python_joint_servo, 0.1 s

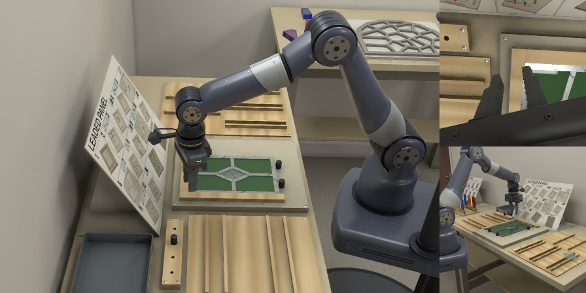R joints -25 42 71 0 67 -14, 529 221 61, 0 0 -100, 63 -78 0, 28. Torso joints 455. Base. Camera 162 1225 966, 23 -77 -60, -95 -31 4
arm.servo_j([-0.439, 0.728, 1.243, 0.004, 1.172, -0.245])
arm.gripper.move(0.028)
torso.move(0.455)
base.move(0.000, 0.000, 0.000)

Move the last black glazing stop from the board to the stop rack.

arm.servo_j([-0.337, 0.694, 1.305, -0.002, 1.146, -0.343])
